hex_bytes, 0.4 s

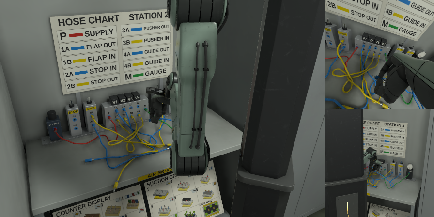R -41 613 1066, -26 96 -9, -16 5 99, 0, tips 23 44 129, 24 68 131, 8 54 76, -14 52 68. Base. Camera 733, 0 46 89, 100 0 0

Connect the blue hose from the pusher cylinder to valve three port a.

9069CD839725871D3DFFF800800800800800800800800800800800800800800800
